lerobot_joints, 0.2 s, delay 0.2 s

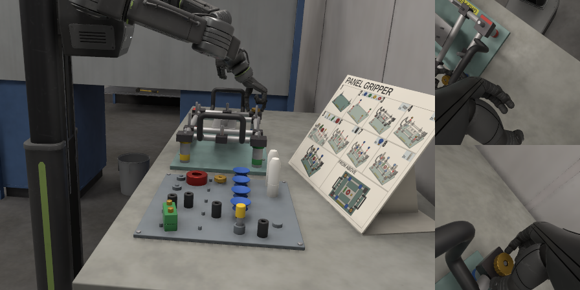R joints 73 -3 -97 72 38 -71 82, 546 131 101, -1 -1 -100, 100 9 -1, 24, tips 13 14 105, 13 64 105, 5 37 62, -8 34 55, -18 33 50. L joints 117 66 -129 118 80 -70 -54, 452 348 202, 29 66 -69, 9 70 71, 32, tips 12 -17 104, 20 -61 106, 5 -62 105, -8 -34 55, -18 -33 50. Torso joints 832. Base. Camera 280 -1235 364, 10 96 -28, 100 -9 5
{"right_j1.pos": 73.0, "right_j2.pos": -3.4, "right_j3.pos": -97.0, "right_j4.pos": 71.8, "right_j5.pos": 38.4, "right_j6.pos": -71.0, "right_j7.pos": 81.9, "right_grip.pos": 30, "right_thumb_x.pos": 12.5, "right_thumb_y.pos": 13.8, "right_thumb_z.pos": 104.6, "right_index_x.pos": 12.8, "right_index_y.pos": 64.4, "right_index_z.pos": 105.2, "right_middle_x.pos": 5.1, "right_middle_y.pos": 36.8, "right_middle_z.pos": 62.0, "right_ring_x.pos": -8.4, "right_ring_y.pos": 34.0, "right_ring_z.pos": 55.3, "right_little_x.pos": -18.2, "right_little_y.pos": 32.8, "right_little_z.pos": 49.6, "left_j1.pos": 116.5, "left_j2.pos": 66.0, "left_j3.pos": -128.7, "left_j4.pos": 117.8, "left_j5.pos": 80.3, "left_j6.pos": -70.4, "left_j7.pos": -53.5, "left_grip.pos": 40, "left_thumb_x.pos": 12.2, "left_thumb_y.pos": -16.8, "left_thumb_z.pos": 104.0, "left_index_x.pos": 19.7, "left_index_y.pos": -61.5, "left_index_z.pos": 105.6, "left_middle_x.pos": 5.4, "left_middle_y.pos": -61.8, "left_middle_z.pos": 105.0, "left_ring_x.pos": -8.0, "left_ring_y.pos": -33.9, "left_ring_z.pos": 55.1, "left_little_x.pos": -18.3, "left_little_y.pos": -33.0, "left_little_z.pos": 50.1, "t1.pos": 831.6, "forward.pos": 0.0, "left.pos": 0.0, "turn_left.pos": 0.0}

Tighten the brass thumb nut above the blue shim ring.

{"right_j1.pos": 74.5, "right_j2.pos": 4.9, "right_j3.pos": -97.1, "right_j4.pos": 73.2, "right_j5.pos": 57.0, "right_j6.pos": -45.0, "right_j7.pos": 34.5, "right_grip.pos": 30, "right_thumb_x.pos": 12.6, "right_thumb_y.pos": 13.5, "right_thumb_z.pos": 104.7, "right_index_x.pos": 12.8, "right_index_y.pos": 64.7, "right_index_z.pos": 105.2, "right_middle_x.pos": 5.1, "right_middle_y.pos": 36.8, "right_middle_z.pos": 61.5, "right_ring_x.pos": -8.5, "right_ring_y.pos": 34.0, "right_ring_z.pos": 55.7, "right_little_x.pos": -17.9, "right_little_y.pos": 32.9, "right_little_z.pos": 49.9, "left_j1.pos": 116.6, "left_j2.pos": 66.1, "left_j3.pos": -128.7, "left_j4.pos": 117.7, "left_j5.pos": 80.4, "left_j6.pos": -70.4, "left_j7.pos": -53.6, "left_grip.pos": 40, "left_thumb_x.pos": 12.2, "left_thumb_y.pos": -16.8, "left_thumb_z.pos": 104.0, "left_index_x.pos": 19.7, "left_index_y.pos": -61.5, "left_index_z.pos": 105.6, "left_middle_x.pos": 5.4, "left_middle_y.pos": -61.8, "left_middle_z.pos": 104.9, "left_ring_x.pos": -8.0, "left_ring_y.pos": -33.9, "left_ring_z.pos": 55.1, "left_little_x.pos": -18.3, "left_little_y.pos": -33.0, "left_little_z.pos": 50.1, "t1.pos": 831.3, "forward.pos": 0.2, "left.pos": 0.2, "turn_left.pos": 0.0}
